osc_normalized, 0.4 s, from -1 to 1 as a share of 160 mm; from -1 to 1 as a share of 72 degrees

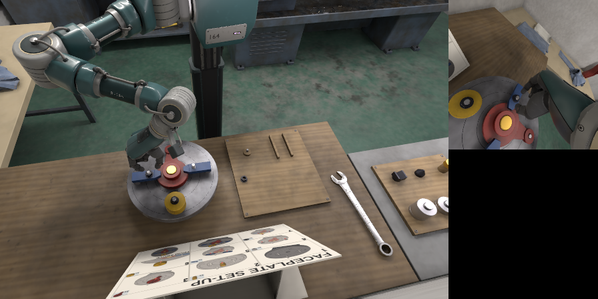R 432 -304 133, 0 0 -100, -8 -100 0, 15, tips 15 26 124, 15 68 125, 7 43 74, -10 40 66, -22 39 59. Base. Camera 840 -230 734, -55 19 -82, 30 95 2

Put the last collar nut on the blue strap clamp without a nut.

[0.055, 0.292, 0.048, 0.000, 0.000, 0.211, 0.69, 0.000, 0.000, 0.000, 0.000, 0.000, 0.000, 0.000, 0.000, 0.000, 0.000, 0.000, 0.000, 0.000, 0.000, 0.000, 0.000, 0.000, 0.000]
